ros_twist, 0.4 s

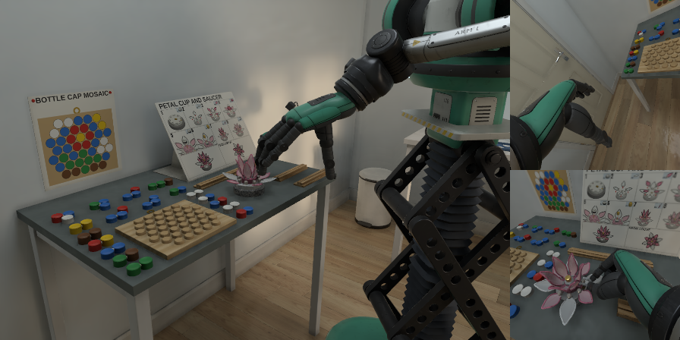R 434 -344 94, 40 46 -79, 75 -66 0, 0, tips 16 37 124, 16 53 126, 7 44 69, -10 41 62, -22 40 56. L 415 293 277, 14 1 -99, -99 -4 -14, 96, tips 15 12 123, 21 -106 124, 4 -106 125, -13 -107 122, -28 -104 102. Base. Camera 509 880 476, -4 -95 -32, -100 4 1

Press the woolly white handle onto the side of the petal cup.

right_twist: {linear: {x: 0.005, y: 0.004, z: -0.007}, angular: {x: -0.05, y: 0.04, z: 0.00}}
right_gripper: {position: 0.000}
right_thumb: {thumb_x: 0.000, thumb_y: 0.000, thumb_z: 0.000}
right_index: {index_x: 0.000, index_y: 0.000, index_z: 0.000}
right_middle: {middle_x: 0.000, middle_y: 0.000, middle_z: 0.000}
right_ring: {ring_x: 0.000, ring_y: 0.000, ring_z: 0.000}
right_little: {little_x: 0.000, little_y: 0.000, little_z: 0.000}
left_twist: {linear: {x: 0.000, y: 0.000, z: 0.000}, angular: {x: 0.00, y: 0.00, z: 0.00}}
left_gripper: {position: 0.096}
left_thumb: {thumb_x: 0.000, thumb_y: 0.000, thumb_z: 0.000}
left_index: {index_x: 0.000, index_y: 0.000, index_z: 0.000}
left_middle: {middle_x: 0.000, middle_y: 0.000, middle_z: 0.000}
left_ring: {ring_x: 0.000, ring_y: 0.000, ring_z: 0.000}
left_little: {little_x: 0.000, little_y: 0.000, little_z: 0.000}
cmd_vel: {linear: {x: 0.000, y: 0.000}, angular: {z: 0.000}}
